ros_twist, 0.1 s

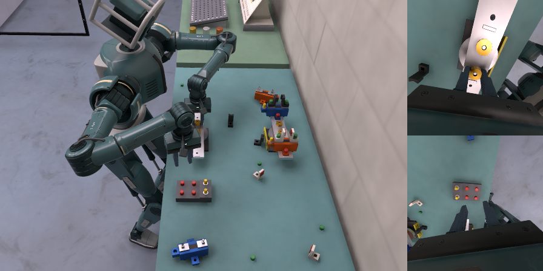R 338 -341 224, -1 0 -100, -85 -53 1, 36. L 297 6 86, -1 1 -100, -96 -30 0, 25. Base. Camera 581 -1073 1110, -16 69 -70, 97 24 2

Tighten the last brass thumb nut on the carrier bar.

right_twist: {linear: {x: 0.000, y: 0.000, z: 0.000}, angular: {x: 0.00, y: 0.00, z: 0.00}}
right_gripper: {position: 0.036}
left_twist: {linear: {x: 0.000, y: 0.000, z: 0.000}, angular: {x: 0.00, y: 0.00, z: 0.00}}
left_gripper: {position: 0.000}
cmd_vel: {linear: {x: 0.000, y: 0.000}, angular: {z: 0.00}}
